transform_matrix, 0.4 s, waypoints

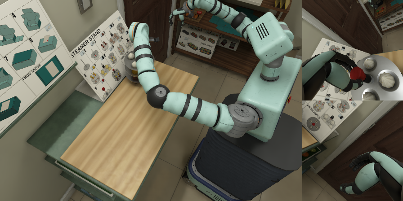R 644 -229 1026, 0 0 -100, 99 13 0, 43, tips 13 12 104, 20 67 105, 5 68 106. L 664 104 1057, 0 0 -100, -76 65 0, 26, tips 13 -21 104, 20 -61 105, 5 -59 104. Base. Camera 125 767 1795, 33 -49 -81, -81 -58 1
right matrix: -0.133 0.991 0.002 0.644 0.991 0.133 0.002 -0.229 0.001 0.003 -1.000 1.026; gripper: 0.043; thumb: 0.013 0.012 0.104; index: 0.020 0.067 0.105; middle: 0.005 0.068 0.106
left matrix: -0.646 -0.764 -0.002 0.664 -0.764 0.646 0.005 0.104 -0.002 0.005 -1.000 1.057; gripper: 0.026; thumb: 0.013 -0.021 0.104; index: 0.020 -0.061 0.105; middle: 0.005 -0.059 0.104
base: 0.000 0.000 0.000

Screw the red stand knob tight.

right matrix: -0.132 0.991 0.003 0.644 0.991 0.132 0.001 -0.229 0.001 0.003 -1.000 1.026; thumb: 0.013 0.011 0.104; middle: 0.005 0.067 0.106
left matrix: -0.985 -0.170 0.002 0.665 -0.170 0.985 0.001 0.105 -0.002 0.001 -1.000 1.056; gripper: 0.012; thumb: 0.013 -0.030 0.102; index: 0.019 -0.053 0.104; middle: 0.005 -0.055 0.103
base: 0.000 0.000 0.001
